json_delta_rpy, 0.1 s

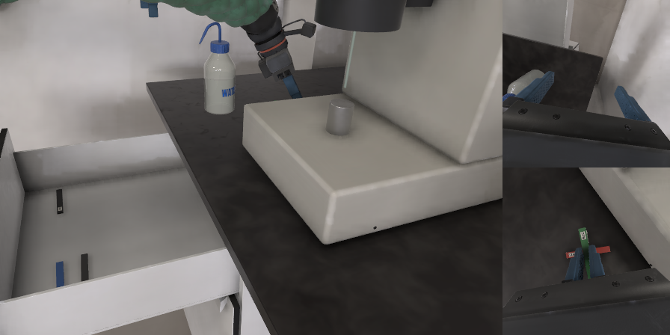R 1091 59 910, 45 -19 -87, -39 -92 0, 12. L 820 357 1060, 0 0 -100, 0 100 0, 110. Camera 653 -688 1234, 35 78 -52, 92 -38 5

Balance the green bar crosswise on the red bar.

{"right": {"position": {"x": 0.9, "y": -0.3, "z": -3.4}, "rotation": {"roll": 0.0, "pitch": 0.0, "yaw": -0.6}, "grip": 0.00}, "left": {"position": {"x": -0.1, "y": 0.1, "z": 0.0}}}
